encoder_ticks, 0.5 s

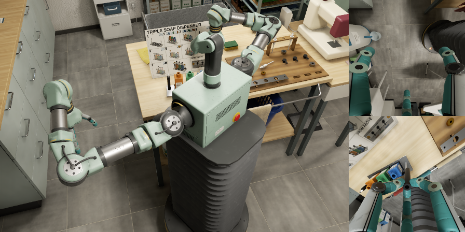R joints 97 79 -80 125 -126 130 9, 344 -390 249, 0 -1 -100, -99 14 0, 11, tips 0 -13 146, 12 8 146, -10 7 146. L joints 134 85 -106 115 -136 150 -119, 319 466 316, 0 0 -100, 0 -100 0, 142, tips 0 82 147, 71 -41 147, -71 -41 147. Torso joints 434. Base. Camera -521 663 1231, 51 -44 -74, -68 -73 -4
3156,2945,1138,3473,617,3527,2147,11,0,-13,146,12,8,146,-10,7,146,3573,3015,844,3359,504,3754,697,142,0,82,147,71,-41,147,-71,-41,147,434,0,0,2048

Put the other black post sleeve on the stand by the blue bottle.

3126,2943,1146,3495,629,3489,2213,0,0,1,138,-5,-3,135,7,-6,134,3573,3015,844,3359,503,3755,697,142,0,82,147,71,-41,147,-71,-41,147,434,0,0,2048
